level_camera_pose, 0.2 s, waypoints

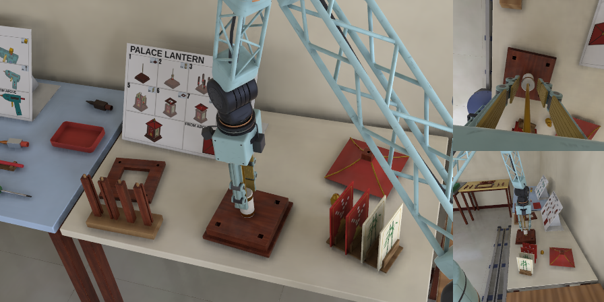R -73 1198 1076, 0 100 0, 34 0 94, 52. Base. Camera 1318, -7 70 72, 99 10 0
R482800519500600500534500594052 B500500500

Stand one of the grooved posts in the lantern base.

R482799519500600500534500594055
